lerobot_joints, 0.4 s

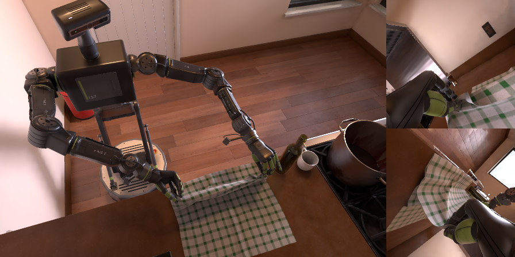R joints 101 -5 -122 69 33 -9 -22, 627 201 1060, 93 33 -19, -38 79 -48, 0, tips 14 38 125, 21 50 125, 4 48 126, -13 47 122, -27 48 109. L joints 43 70 -40 77 35 -23 42, 628 573 1057, 58 16 -80, -77 -21 -60, 0, tips 15 -36 125, 22 -51 126, 3 -52 126, -12 -47 122, -27 -90 109. Torso joints 469. Camera 929 140 1946, -55 20 -81, 30 95 3
{"right_j1.pos": 101.3, "right_j2.pos": -4.6, "right_j3.pos": -121.7, "right_j4.pos": 68.8, "right_j5.pos": 33.0, "right_j6.pos": -8.6, "right_j7.pos": -22.1, "right_grip.pos": 0, "right_thumb_x.pos": 14.2, "right_thumb_y.pos": 38.4, "right_thumb_z.pos": 125.4, "right_index_x.pos": 21.5, "right_index_y.pos": 49.6, "right_index_z.pos": 125.4, "right_middle_x.pos": 4.0, "right_middle_y.pos": 48.4, "right_middle_z.pos": 126.2, "right_ring_x.pos": -12.7, "right_ring_y.pos": 46.9, "right_ring_z.pos": 121.6, "right_little_x.pos": -27.1, "right_little_y.pos": 48.4, "right_little_z.pos": 109.4, "left_j1.pos": 43.3, "left_j2.pos": 70.3, "left_j3.pos": -40.1, "left_j4.pos": 77.1, "left_j5.pos": 34.9, "left_j6.pos": -22.9, "left_j7.pos": 41.9, "left_grip.pos": 0, "left_thumb_x.pos": 14.8, "left_thumb_y.pos": -36.5, "left_thumb_z.pos": 125.4, "left_index_x.pos": 21.9, "left_index_y.pos": -51.0, "left_index_z.pos": 125.9, "left_middle_x.pos": 3.4, "left_middle_y.pos": -52.2, "left_middle_z.pos": 126.1, "left_ring_x.pos": -12.0, "left_ring_y.pos": -47.2, "left_ring_z.pos": 122.0, "left_little_x.pos": -27.3, "left_little_y.pos": -90.3, "left_little_z.pos": 108.8, "t1.pos": 469.5}

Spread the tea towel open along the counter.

{"right_j1.pos": 96.5, "right_j2.pos": -6.0, "right_j3.pos": -121.8, "right_j4.pos": 68.6, "right_j5.pos": 47.1, "right_j6.pos": -11.7, "right_j7.pos": -34.1, "right_grip.pos": 0, "right_thumb_x.pos": 15.2, "right_thumb_y.pos": 48.1, "right_thumb_z.pos": 122.9, "right_index_x.pos": 20.8, "right_index_y.pos": 45.1, "right_index_z.pos": 123.9, "right_middle_x.pos": 4.6, "right_middle_y.pos": 44.0, "right_middle_z.pos": 123.9, "right_ring_x.pos": -12.7, "right_ring_y.pos": 46.8, "right_ring_z.pos": 121.6, "right_little_x.pos": -27.1, "right_little_y.pos": 48.4, "right_little_z.pos": 109.4, "left_j1.pos": 35.4, "left_j2.pos": 70.6, "left_j3.pos": -39.1, "left_j4.pos": 77.0, "left_j5.pos": 31.6, "left_j6.pos": -19.3, "left_j7.pos": 46.1, "left_grip.pos": 0, "left_thumb_x.pos": 15.9, "left_thumb_y.pos": -52.3, "left_thumb_z.pos": 120.0, "left_index_x.pos": 20.4, "left_index_y.pos": -42.0, "left_index_z.pos": 122.1, "left_middle_x.pos": 3.9, "left_middle_y.pos": -47.4, "left_middle_z.pos": 123.8, "left_ring_x.pos": -12.1, "left_ring_y.pos": -47.9, "left_ring_z.pos": 121.9, "left_little_x.pos": -27.5, "left_little_y.pos": -89.9, "left_little_z.pos": 109.0, "t1.pos": 469.6}
